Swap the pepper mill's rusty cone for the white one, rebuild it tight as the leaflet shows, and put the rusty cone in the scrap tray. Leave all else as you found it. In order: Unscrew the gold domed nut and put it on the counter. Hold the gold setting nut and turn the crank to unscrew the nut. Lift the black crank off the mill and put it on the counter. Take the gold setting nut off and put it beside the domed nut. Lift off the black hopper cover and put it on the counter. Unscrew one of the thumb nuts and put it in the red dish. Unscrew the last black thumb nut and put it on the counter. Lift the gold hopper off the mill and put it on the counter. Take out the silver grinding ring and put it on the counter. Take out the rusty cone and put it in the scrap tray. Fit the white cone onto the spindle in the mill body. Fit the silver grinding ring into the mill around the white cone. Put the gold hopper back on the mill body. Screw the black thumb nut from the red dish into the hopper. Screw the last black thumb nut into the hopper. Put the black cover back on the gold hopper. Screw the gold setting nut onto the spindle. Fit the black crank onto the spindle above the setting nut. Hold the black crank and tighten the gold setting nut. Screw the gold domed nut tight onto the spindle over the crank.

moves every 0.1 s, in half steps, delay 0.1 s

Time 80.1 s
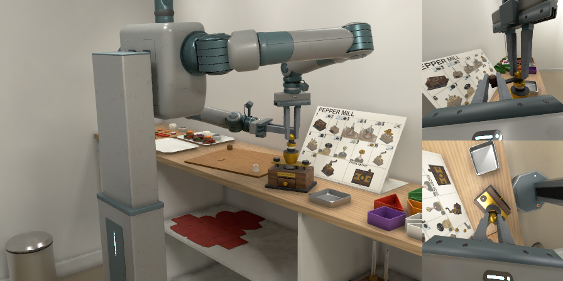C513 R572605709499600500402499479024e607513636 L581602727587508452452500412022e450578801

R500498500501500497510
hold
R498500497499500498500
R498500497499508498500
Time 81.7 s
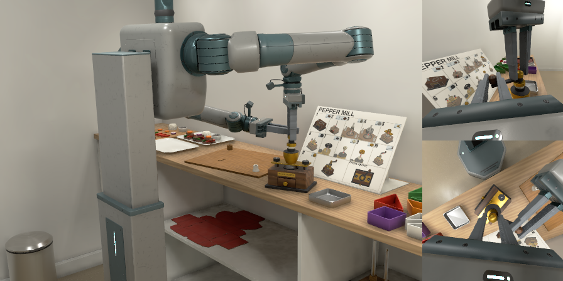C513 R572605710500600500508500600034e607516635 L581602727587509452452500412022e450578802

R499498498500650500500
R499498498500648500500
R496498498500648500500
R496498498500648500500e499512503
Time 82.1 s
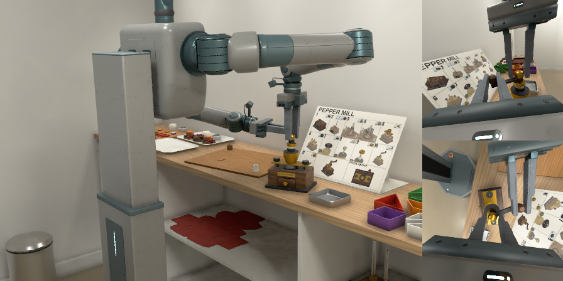C513 R572605710500600500578500563034e607518635 L581602727587509452452500412022e450578802

R496498498500650500500e499510503
R497498499500650500500e499508503
R497498499500650500500e499510503
R499498498500650500500e499512503
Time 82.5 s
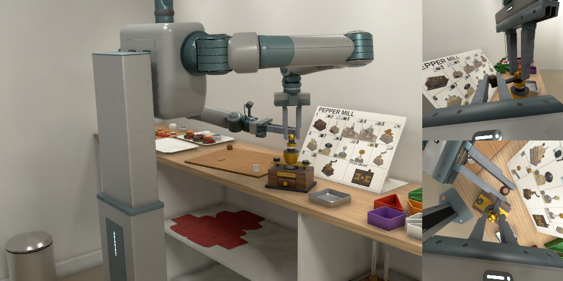C513 R572605710500600500599500487034e607519634 L581602727587509452452500412022e450578802

R499498498500650500500e500514500
R499498498500650500500e500514500 Le500504496
R499498498500650500500e501514497
R497498499500650500500e501514497
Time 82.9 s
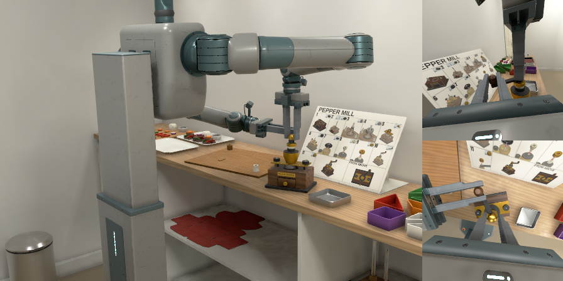C513 R572605710500600500559500419034e607521634 L581602727587509452452500412022e450578802

R497500499500648500500e501514497
R497498499500648500500e501514497
R497500499500648500500e501516497
R497500499500642500500e499516498 Le500506496
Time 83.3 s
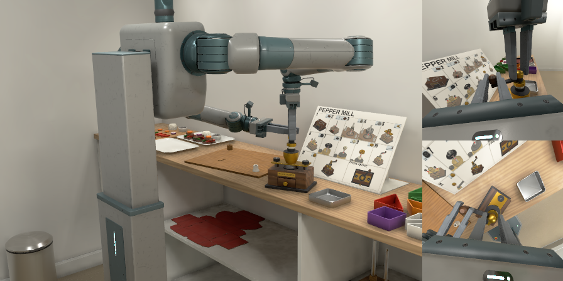C513 R572605710500600500482500402034e607523634 L581602727587509452452500412022e450578802

R497500499500606500500e501512497
hold
hold
R497498499502508499477
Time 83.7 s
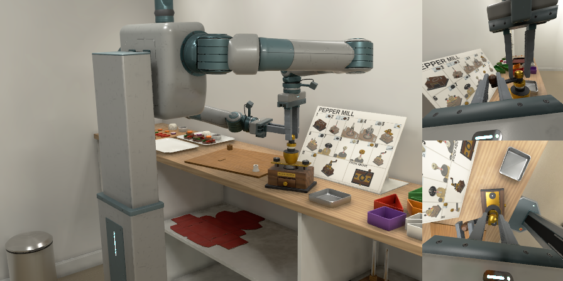C513 R572605710500600500434500425034e607525634 L581602727587509452452500412022e450578802

hold
hold
R499498498500500500500
R499498498500492500500
R499496498500456500500
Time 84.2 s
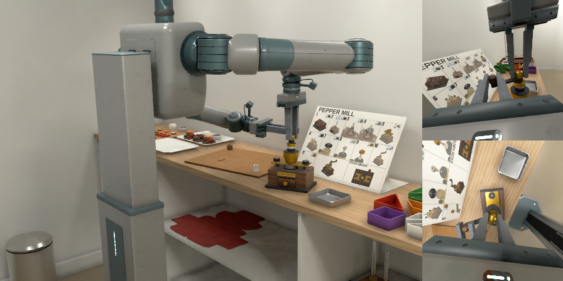C513 R572605710500600500432500427024e607525634 L581602727587509452452500412022e450577802

R499496498500412500500
R499496498502376499500e498488505
R499496498502360499500e500482504
R499496498502354499500 Le500504496
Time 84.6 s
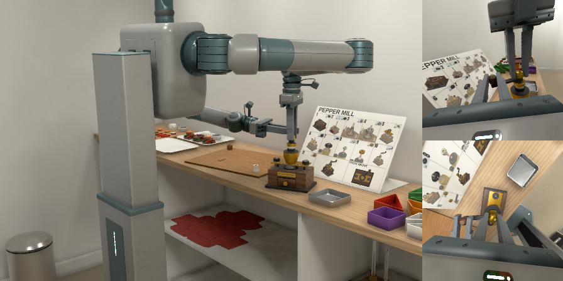C513 R572605710499600500462500407024e607524633 L581602727587508452452500412022e450578802

R497496499502352499500
R497496499499350498500
R497496499499350498500
R496496498499350498500
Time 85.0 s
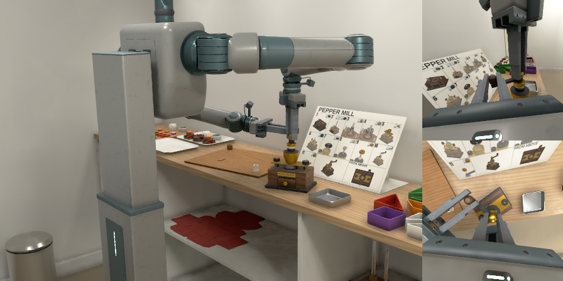C513 R572605710500600500540501408024e607521634 L581602727587508452452500412022e450578801

R498496497500350500500e500488504
R498496497500350500500e500486504
R500496496499350498500e498486505 Le501504497
R500496496499350498500e499488507
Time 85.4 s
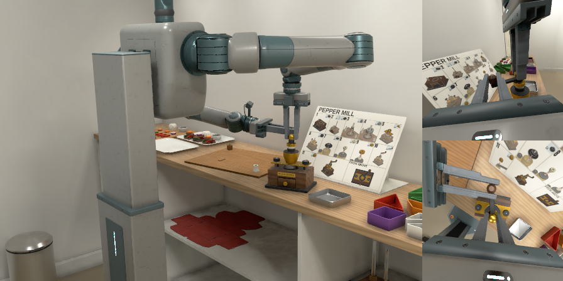C513 R572605710499600501594501466024e607520634 L581602727587508452452500412022e450578802

R500496496499350498500e499488507
R501496497499350498500e498488508
R501496497501350497500e498488508
R501496497501352497500e498488508 Le501504497
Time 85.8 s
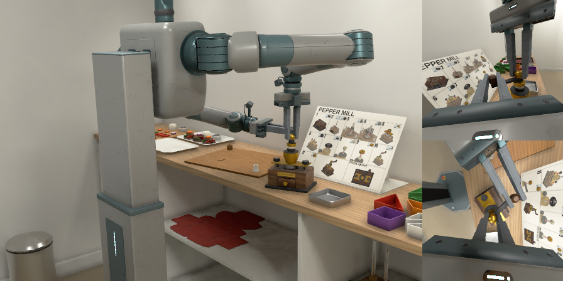C513 R572605710499600501594501535024e607518634 L581602727587508452452500412022e450578801

R501494497501352497500
R501494497501350497500
R500494500501350497500
R500494500501350497500e500490504
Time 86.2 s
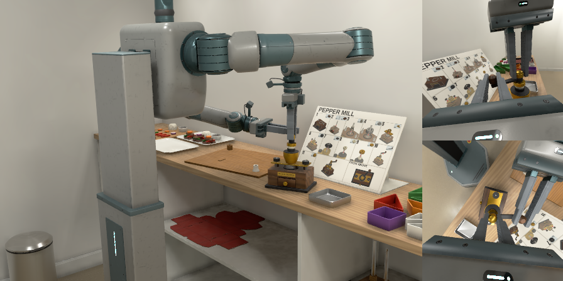C513 R572605710499600500530501595024e607517635 L581602727587508452452500412022e450578801

R500494500501350497500e498490505
R500494500502350499500e498486505 Le501504497
R499496498502350499500e499488503
R499494498502350499500e499488503
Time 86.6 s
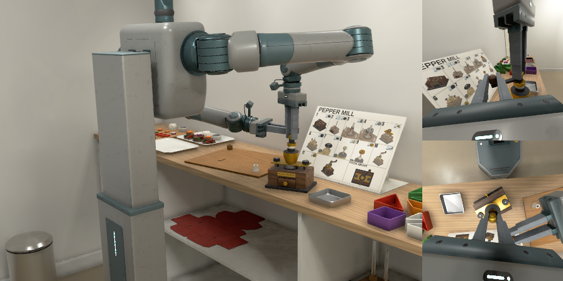C513 R572605710499600500451500587024e607515636 L581602727588508452452500412022e450578802

R499496498502350499500e498490505
R499496498501352497500
R499496498501358497500
R501496497499396498500
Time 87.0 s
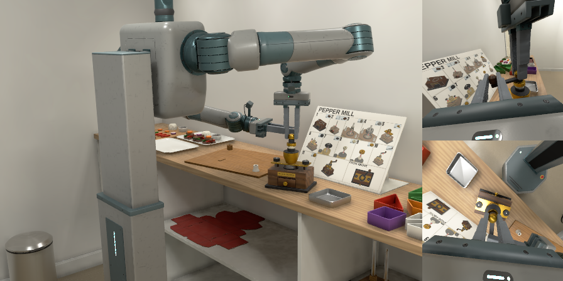C513 R572605710499600500403499525024e607514636 L581602727587508452452500412022e449578801

R501496497499438498500
hold
hold
hold
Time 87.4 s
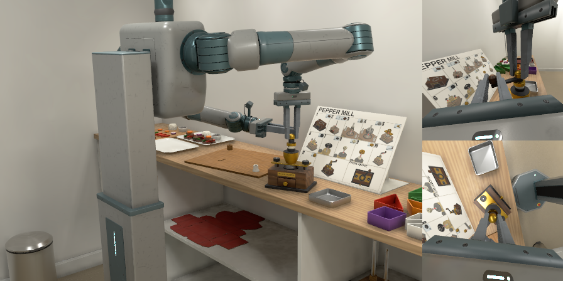C513 R572605710499600500402499480024e607514636 L581602727587508452452500412022e449578801

hold
hold
R499498498501500497514
R499500498501500497510
hold
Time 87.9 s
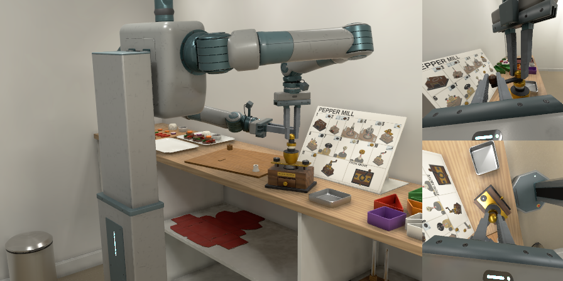C513 R572605710499600500402499479025e607514636 L581602727587508452452500412022e449578801

R499500498
R499500498499508498500
R499498498500546500500
R497498499500588500500e499504503
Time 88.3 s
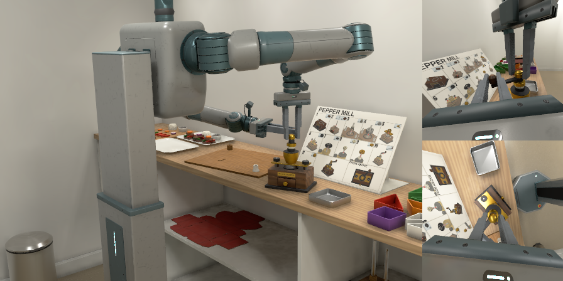C513 R572605710500600500402500479034e607513636 L581602727587509452452500412022e450578801

R497498499500624500500e499506503
R499498498500640500500e499506503
R499498498500646500500e500508500
R499498498500648500500e500512500
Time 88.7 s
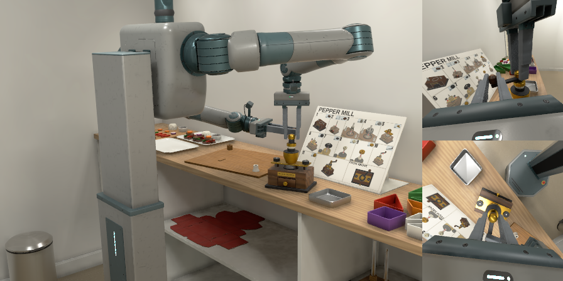C513 R572605710500600500406500533034e607514636 L581602727587508452452500412022e450578802

R499498498500650500500e500510500 Le499506494
R499498498500650500500e500510500
R497498499500650500500e501510502
R496500498500650500500e500512500
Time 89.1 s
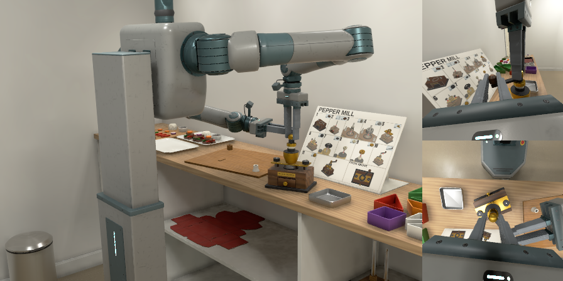C513 R572605710500600500459500591034e607515635 L581602727587509452452500412022e450577802

R496500498500650500500e500512500
R496500498500650500500e500512500
R497498499500648500500e500512500
R499498498500648500500e500512500
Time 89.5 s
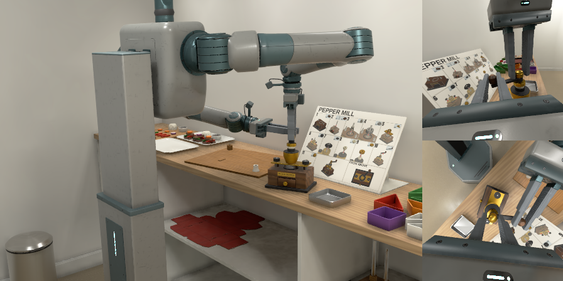C513 R572605710500600500528500596034e607517635 L581602727587509452452500412022e450578801

R499498498500648500500e500512500
R499498498500650500500e500512500
R499498498500650500500e500512500
R497498499500650500500e500512500
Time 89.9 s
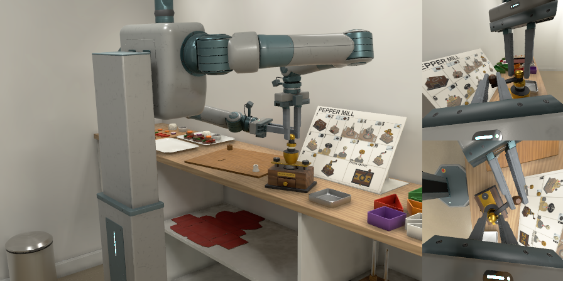C513 R572605710500600500593500537034e607518635 L581602727587509452452500412022e450577802

R496498498500650500500e500512500
R498498497500650500500e500514500
R498500497500650500500e499514498 Le499508494
R499500498500650500500e500514500
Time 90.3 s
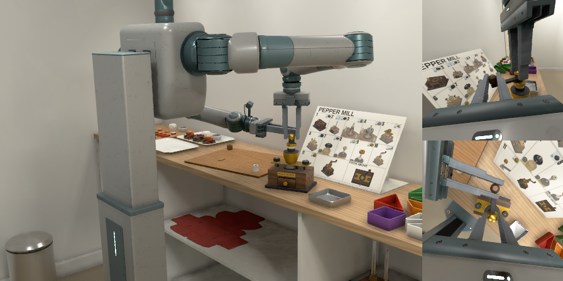C513 R572605710500600500591500458034e607520634 L581602727587509452452500412022e450577802

R497498499501650502500e498514501
R497498499500648500500e501514497
R497498499500648500500e501514497
R499498498500648500500e499518498
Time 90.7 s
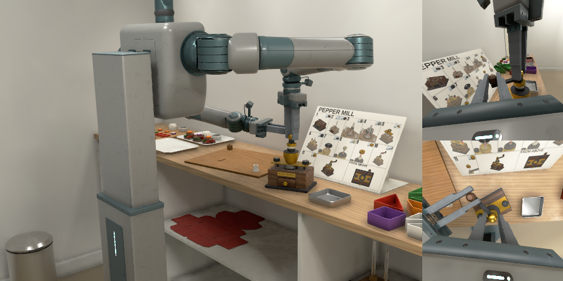C513 R572605710500600500532500405034e607522634 L581602727587509452452500412022e450578801

R497498499500650500500e501516497
R497498499500642500500e501514497
R497500499500606500500 Le502504499
hold
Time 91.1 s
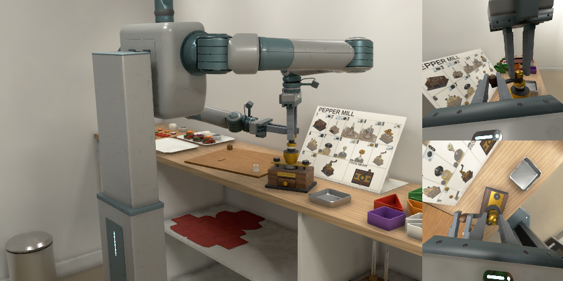C513 R572605710500600500454500411034e607524634 L581602727587508452452500412022e450578802

hold
R499498498502508499476
hold
hold
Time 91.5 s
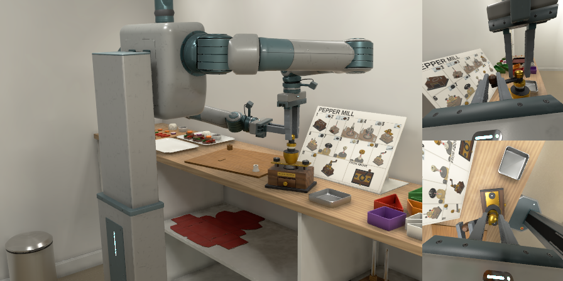C513 R572605710500600500432500426032e607524634 L581602727587509452452500412022e450578802

hold
R497498499500492500500
R497498499500456500500
R497498499500412500500
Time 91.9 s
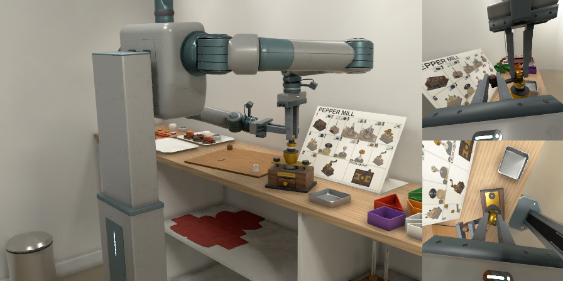C513 R572605710500600500432500427024e607525633 L581602727587509452452500412022e450578802

R499496498500376500500
R499496498502360499500e498486505
R499496498502354499500
R499496498501352497500
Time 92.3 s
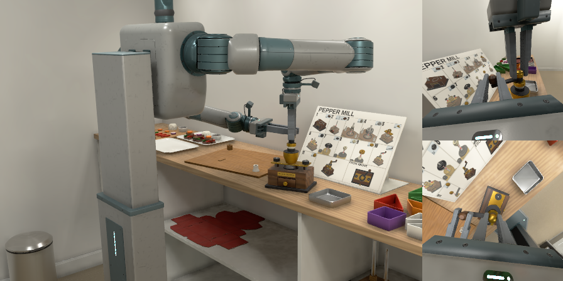C513 R572605710499600500481500402024e607524633 L581602727587509452452500412022e450578801

R497496499501350497500
R496496498499350498500e501486506
R496496498500350500500e498486508
R498496497498350501500e499484507
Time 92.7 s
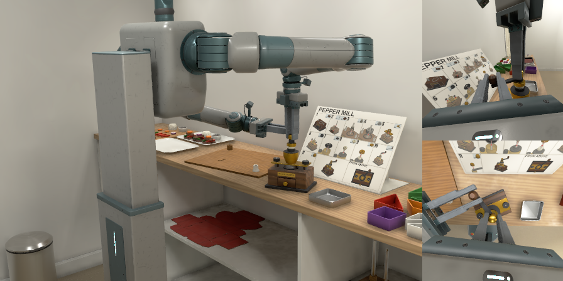C513 R572605710500600501557500418024e607522634 L581602727587508452452500412022e449578801

R498496497499350498500e499486507
R498496497499350498500e499488507
R498496497499350498500e499488507
R501494497499350498500e499488507
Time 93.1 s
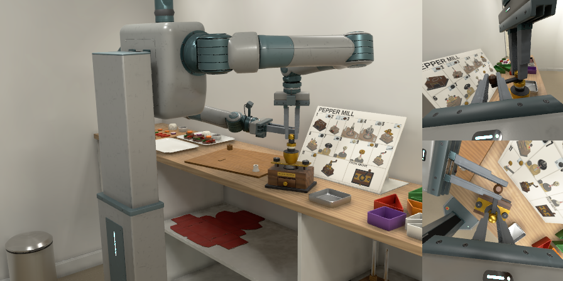C513 R572605710499600501599501485024e607520634 L581602727587508452452500412022e450578801

R501494497499350498500e499488507
R501494497501352497500e498488505
R501496497501352497500e499488507
R501496497501350497500
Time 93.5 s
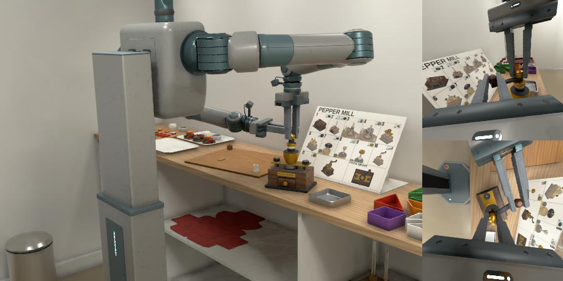C513 R572605710499600500584501554024e607518634 L581602727587508452452500412022e450578801

R502496499501350497500
R502496499501350497500
R501496497501350497500e499490503
R501496497502350499500e499488503
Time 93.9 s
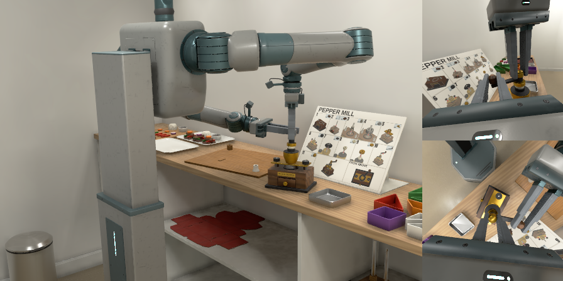C513 R572605710499600500510500600024e607517635 L581602727587508452452500412022e449578801

R499496498502350499500e499488503
R499494498502352499500e498488505
R499494498501352497500
R499494498501350497500
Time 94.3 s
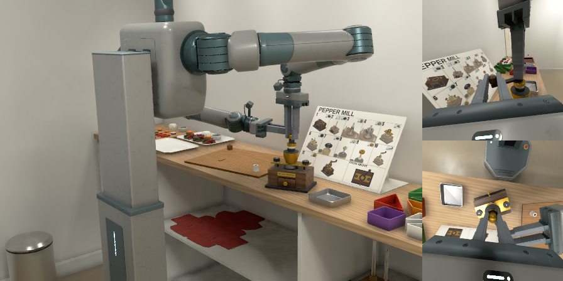C513 R572605710499600500435499576024e607515635 L581602727587508452452500412022e450578801

R501496497501350497500
R501494497499358498500
R501494497499396498500
R501494497499438498500
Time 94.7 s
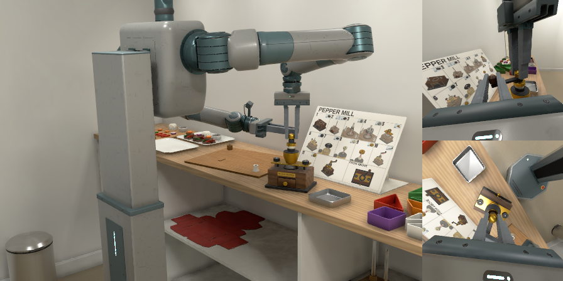C513 R572605710499600501400499505024e607514635 L581602727587508452452500412022e449579800

hold
hold
hold
hold
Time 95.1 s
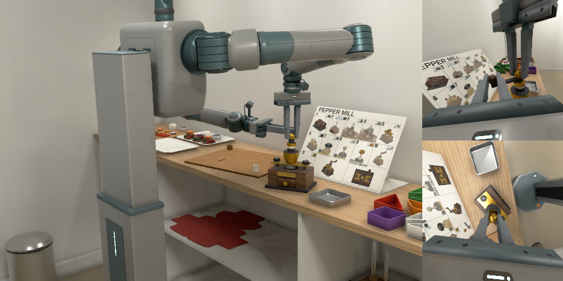C513 R572605710499600500402499479024e607514635 L581602727587508452452500412022e449578800

R501498497
R501500497501500497515
R501500497501500497510
L499496498502500499500
R497500499499500498500 L499496498
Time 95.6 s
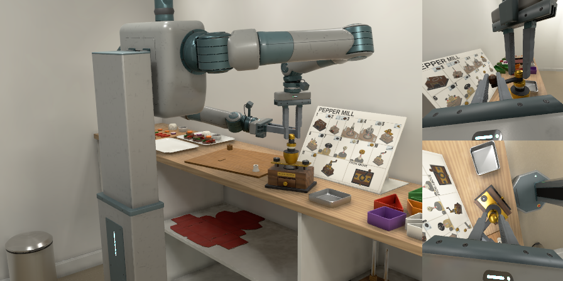C513 R572605710499600500402499479035e607514635 L581602727587508452452500412022e449578800

R497500499499508498500
R497500499500546500500e498498505
R498498497500590500500e499498503
R498498497500624500500
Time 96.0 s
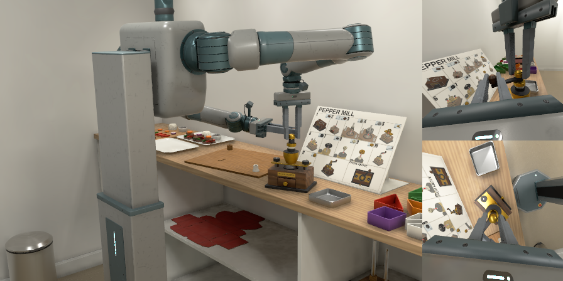C513 R572605710500600500402500481034e607514636 L581602727587509452452501412022e449578801

R499498498500640500500
R499500498500646500500
R497500499500648500500e500510500
R497498499500650500500e499508503
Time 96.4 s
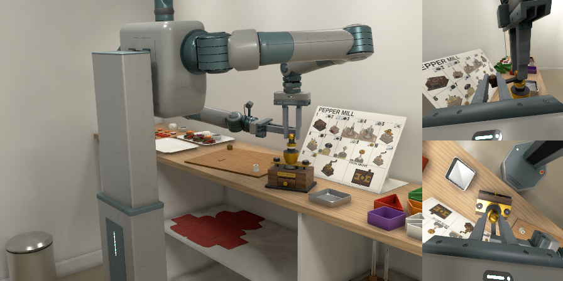C513 R572605709500600500410500543034e607515635 L581602727587509452452501412022e449578801

R497498499500650500500e499506503
R497498499500650500500e499508503
R499498498500650500500
R499498498500650500500
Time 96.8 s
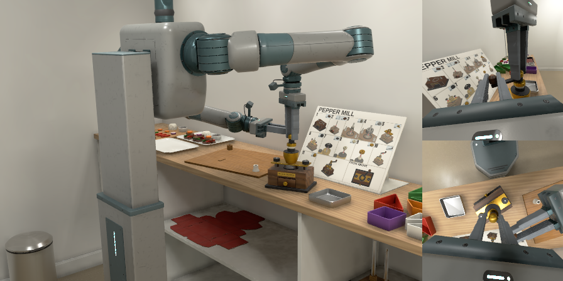C513 R572605710500600500468500595034e607516635 L581602727588508452452500412022e450578802

R499498498500648500500
R499498498500648500500e500510500
R499498498500648500500e501510502
R499498498500650500500e499508503
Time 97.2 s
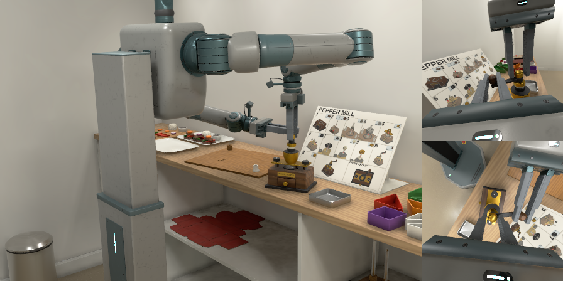C513 R572605710500600500547500588034e607518634 L581602727587509452452501412022e450577802

R497498499500650500500e501512502
R497498499500650500500e500512500
R497498499500650500500e500512500
R499498498500650500500e500512500
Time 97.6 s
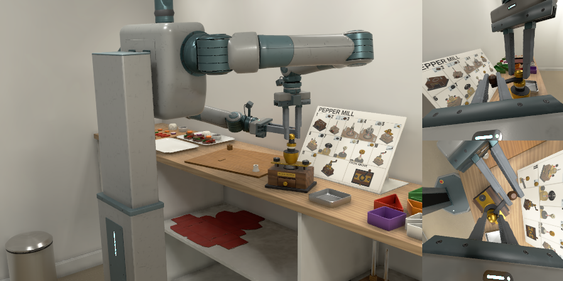C513 R572605710500600500599500517034e607519634 L581602727587508452452501412022e450578802

R498498497500650500500e500512500
R496500498500650500500e500514500
R497498499500648500500e500514500
R497498499500648500500e500514500
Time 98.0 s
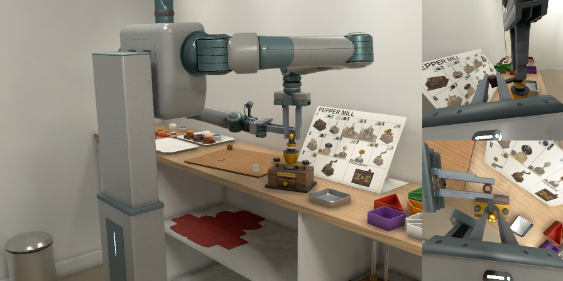C513 R572605710500600500580500440034e607521634 L581602727587508452452501412022e450577802

R497498499500650500500e500512500
R497500499500650500500
R497498499500650500500
R497498499500650500500
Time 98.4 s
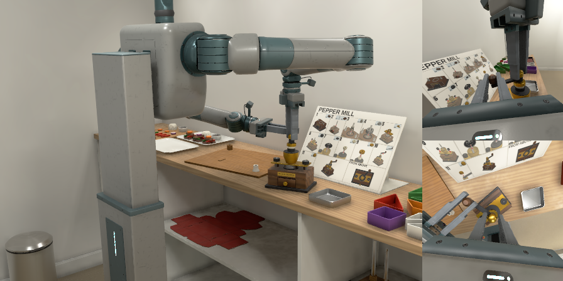C513 R572605710500600500522500402034e607522634 L581602727587509452452501412022e450577802

R497498499502642499500e499514498
R499498498502604499500
R499498498502560499500
hold
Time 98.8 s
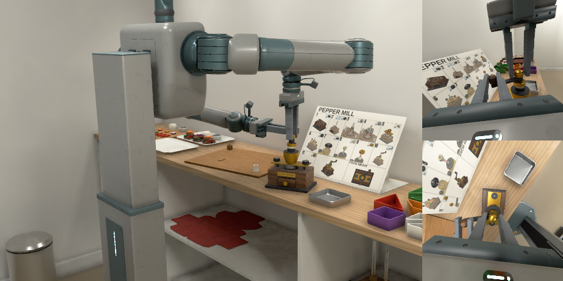C513 R572605710500600500441500419034e607525634 L581602727587509452452501412022e450578801

R496500498500508500476
hold
R497498499
hold
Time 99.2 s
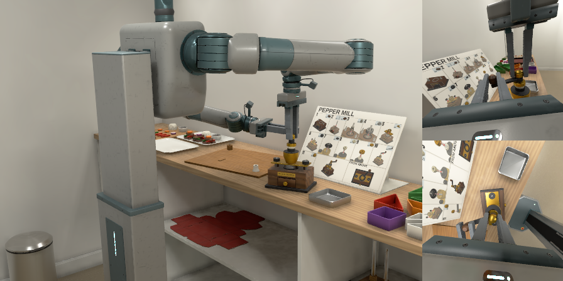C513 R572605710500600500432500427024e607525633 L581602727587509452452501412022e450578801

R497498499500492500500
R497498499500456500500
R500498500500412500500
R500498500500376500500e500488504
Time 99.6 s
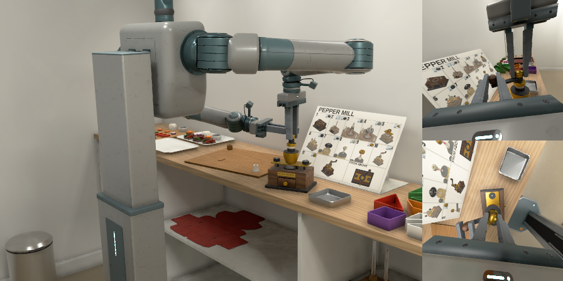C513 R572605710500600500436500423024e607525634 L581602727587509452452501412022e450578801

R500498500500360500500e500486504
R499498498502354499500e500484504
R499498498502352499500e499488503
R499498498502350499500e501488502
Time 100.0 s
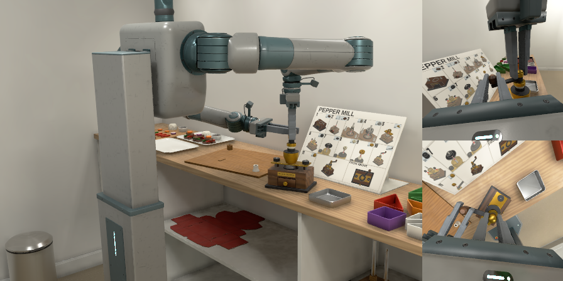C513 R572605710500600500501500400024e607523634 L581602727587509452452501412022e450578801

R499496498500350500500e498488505
R498496497500350500500e500488504
R498496497499350498500e499488507
R498496497499350498500e498490505
